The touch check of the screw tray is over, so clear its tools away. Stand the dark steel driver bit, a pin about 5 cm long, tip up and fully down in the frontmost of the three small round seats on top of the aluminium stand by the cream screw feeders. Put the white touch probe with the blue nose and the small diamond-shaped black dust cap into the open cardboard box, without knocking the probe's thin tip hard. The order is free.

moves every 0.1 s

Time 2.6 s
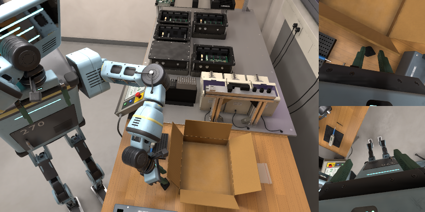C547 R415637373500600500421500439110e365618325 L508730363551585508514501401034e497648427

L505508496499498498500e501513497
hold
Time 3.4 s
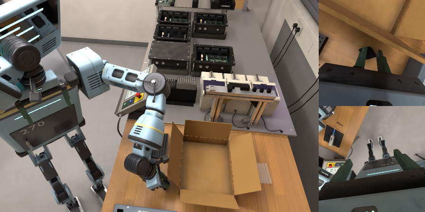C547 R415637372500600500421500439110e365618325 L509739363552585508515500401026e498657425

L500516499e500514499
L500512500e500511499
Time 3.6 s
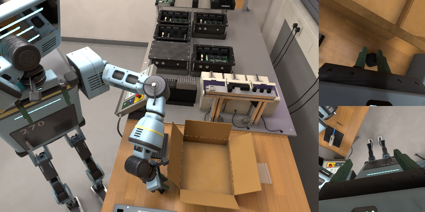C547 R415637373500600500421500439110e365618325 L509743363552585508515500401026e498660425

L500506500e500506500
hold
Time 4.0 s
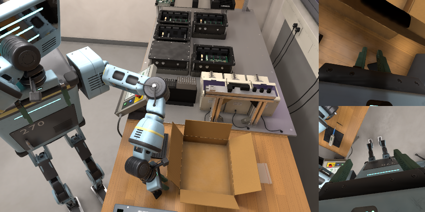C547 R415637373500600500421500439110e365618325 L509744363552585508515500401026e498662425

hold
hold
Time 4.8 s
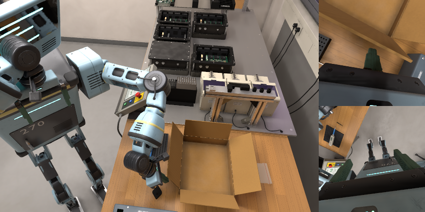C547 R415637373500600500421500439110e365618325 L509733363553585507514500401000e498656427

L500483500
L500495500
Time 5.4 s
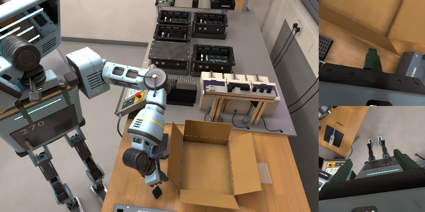C547 R415637373500600500421500439110e365618325 L508730362553585505509500400006e499654428

L492500491500513500500
L491500489500516500510
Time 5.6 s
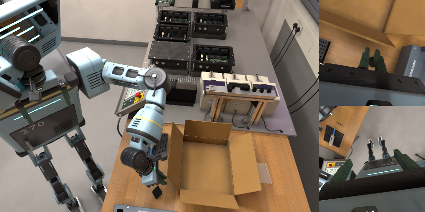C547 R415637372500600500421500439110e365618325 L506730360553585499498500400021e498653428

L491500488500517500500e501499503
L491501488500517500507e501502502
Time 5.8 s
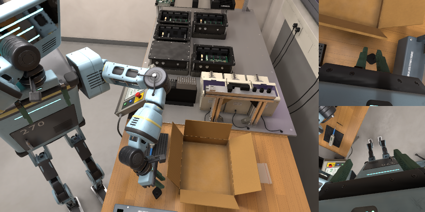C547 R415637372500600500421500439110e365618325 L504730357552585492485500401029e499653428

L491501488500516500500e501501502
L491500489500515500504
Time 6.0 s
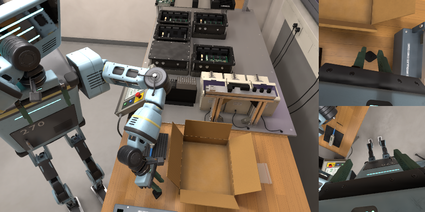C547 R415637372500600500421500439110e365618325 L502730354551585486473500404034e499653429

L492500492500512500500
L495500495500508500500
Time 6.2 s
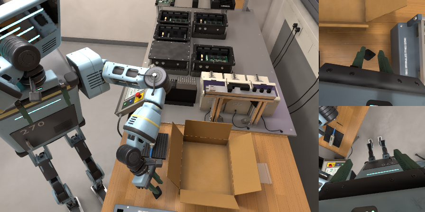C547 R415637372500600500421500439110e365618325 L500730353550585482465500406034e499653429

hold
L499500499500501500500
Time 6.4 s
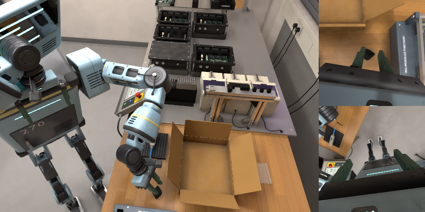C547 R415637373500600500421500439110e365618325 L500730352550585481463500407034e499653429

hold
L500500500
L500502500500500501494
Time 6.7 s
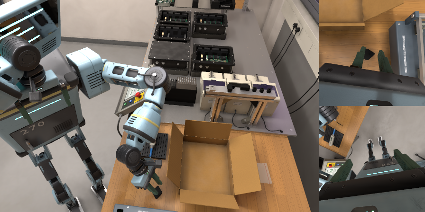C547 R415637372500600500421500439110e365618325 L500730352550585481463500407034e499653429

L500513500
L500524500500500500500
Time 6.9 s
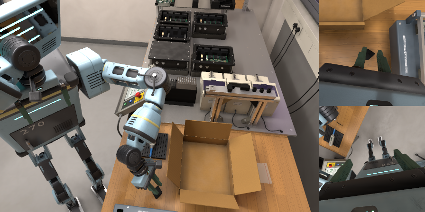C547 R415637373500600500421500439110e365618325 L500733352549585481463500407028e499654428

L500525500e499516494
L500521499e499515495
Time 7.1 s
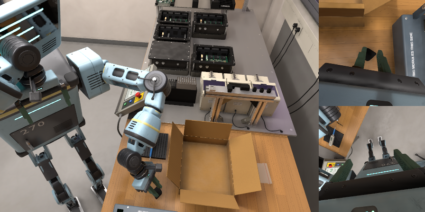C547 R415637372500600500421500439110e365618325 L500739352549585481463501407028e498657427

L499517499
L499512500500500500503
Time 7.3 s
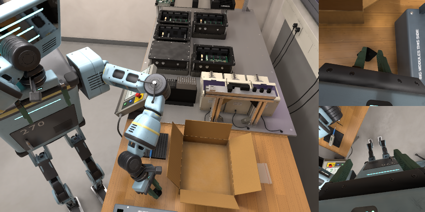C547 R415637373500600500421500439110e365618325 L499743352549585481463500407028e498659426

L500506501
L500502500500500500495
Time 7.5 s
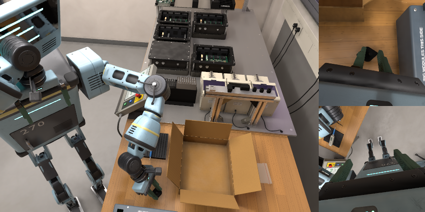C547 R415637372500600500421500439110e365618325 L499744352549585481463500407031e498660426

L500500500
L500500500500500500474
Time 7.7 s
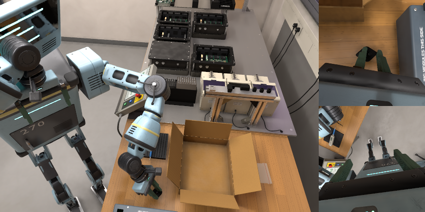C547 R415637373500600500421500439110e365618325 L499744352549585481463500407026e498660426

hold
hold
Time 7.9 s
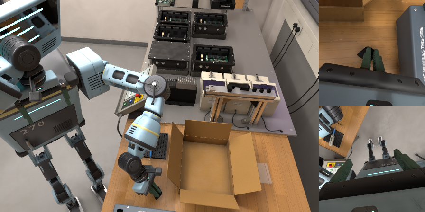C547 R415637373500600500421500439110e365618325 L499744352549585481463500407007e498660426

hold
L500498500
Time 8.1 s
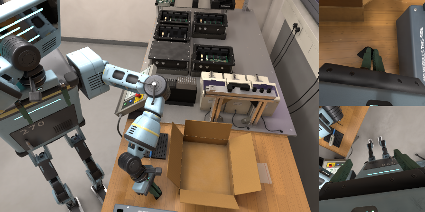C547 R415637372500600500421500439110e365618325 L499744352549585481463500407007e498660426

L500487500
L501475500
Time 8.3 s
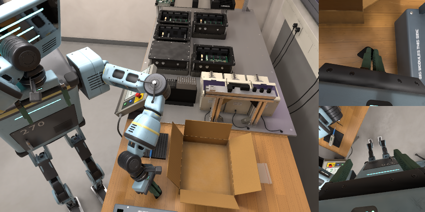C547 R415637372500600500421500439110e365618325 L500740352549585481463500407007e498659426

L501469500e502485509
L500471500
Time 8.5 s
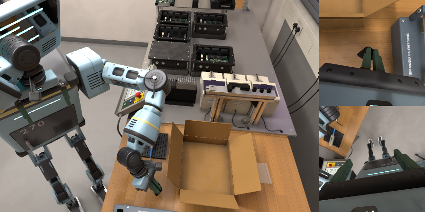C547 R415637373500600500421500439110e365618325 L500733352549585481463500407007e499655428

L500482500500500500500
hold
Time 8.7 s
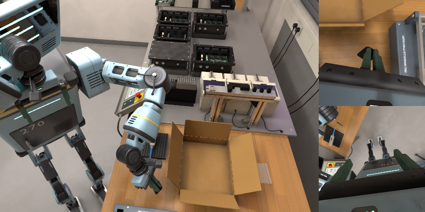C547 R415637373500600500421500439110e365618325 L500730352549585481463500407007e499653429

hold
L500500500
L499497501
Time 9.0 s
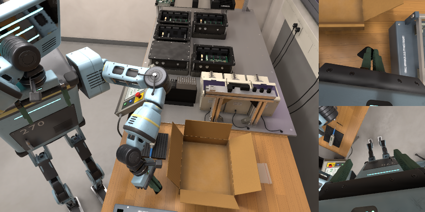C547 R415637372500600500421500439110e365618325 L500730352549585481463500407007e499653429

L496487503
L493474505
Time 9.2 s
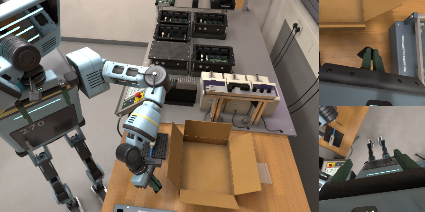C547 R415637372500600500421500439110e365618325 L499728353549585481463500407007e499651430

L492461509500498500500e500481510
L493454513500495500500e500480513
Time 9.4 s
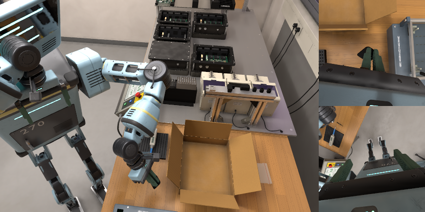C547 R415637372500600500421500439110e365618325 L497719355550585481464500407007e499647432

L499452517500492500500e500478517
L507453520500489500500e499478518
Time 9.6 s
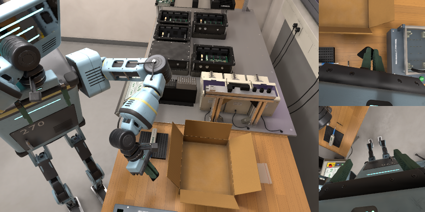C547 R415637372500600500421500439110e365618325 L497709358551585483469500405007e499642436

L519461524501488500500e501484522
L531471526501488500500e502491527
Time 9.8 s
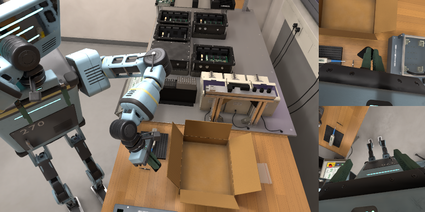C547 R415637372500600500421500439110e365618325 L500699363552585488478500402007e499638441

L541487527500488500500e505501528
L547498525500488500500e505506525
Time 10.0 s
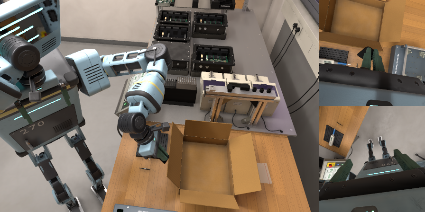C547 R415637373500600500421500439110e365618325 L509696369552585493487500401007e500638447

L548509523501489500500e505510519
L546514520500489500500e504510514
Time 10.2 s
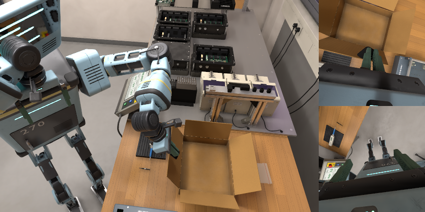C547 R415637372500600500421500439110e365618325 L520698375552585498496500400007e501640452

L545519519500489499500e503512510
L544522518500489499500e504515506
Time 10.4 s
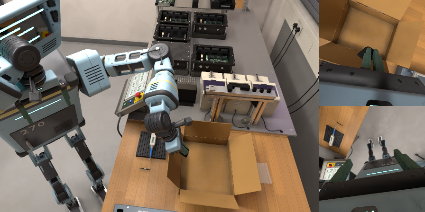C547 R415637373500600500421500439110e365618325 L530702379553585503504500400007e502643454

L544525517500488500500
L543529517500489500500
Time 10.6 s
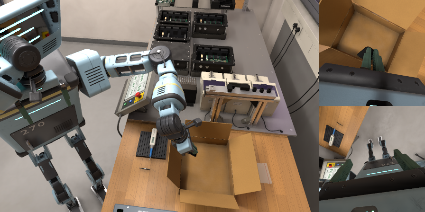C547 R415637372500600500421500439110e366618325 L540708383552585508514501401007e503646454

L542527514499489499500e501507491
L540530514500489499500e500507486
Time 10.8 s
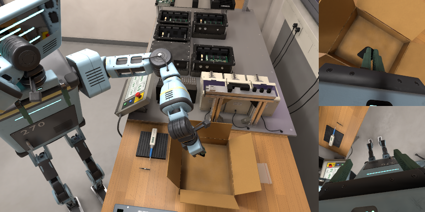C547 R415637372500600500421500439110e366618325 L547712385551585511520500402007e503648452

L538531513500489499500
L536535514500489500500e500514480
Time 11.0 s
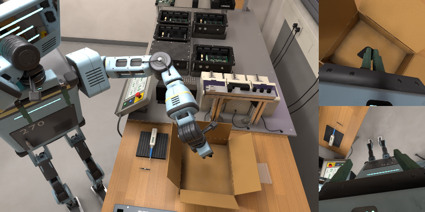C547 R415637373500600500421500439110e365618325 L558721389550585517531500405007e503651449

L535537514500492500500
L532537512499495500500
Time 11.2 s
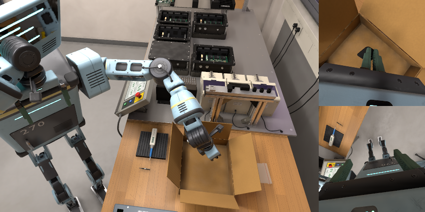C547 R415637372500600500421500439110e365618325 L566729393549585520537501407007e503654444

L523533510
L513528506
